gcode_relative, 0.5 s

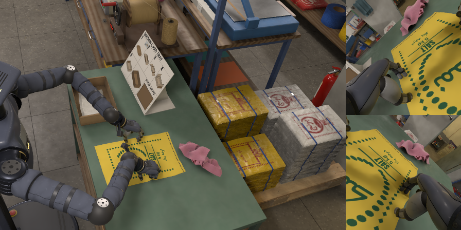R 609 -157 855, 1 -1 -100, 100 10 1, 44, tips 14 14 124, 23 73 126, 6 73 125, -10 40 66, -21 39 60. L 605 75 856, 2 0 -100, -100 5 -2, 44, tips 14 -13 125, 24 -71 126, 6 -73 125, -10 -40 66, -21 -39 59. Base. Camera 226 -1038 2270, 32 62 -72, 93 -36 11

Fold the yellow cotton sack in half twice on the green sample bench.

T1 G91 G1 X-0.3 Y-0.1 Z0.0 A0.0 B0.0 C0.0 S26.6
T1 M100 (thumb) 0.0 4.9 -0.1
T1 M100 (index) 0.0 -9.0 0.1
T1 M100 (middle) 0.0 -8.1 0.0
T2 G91 G1 X0.0 Y0.0 Z0.0 A0.0 B0.0 C0.0 S33.9
T2 M100 (index) 0.0 9.7 0.1
T2 M100 (middle) 0.0 8.1 0.0
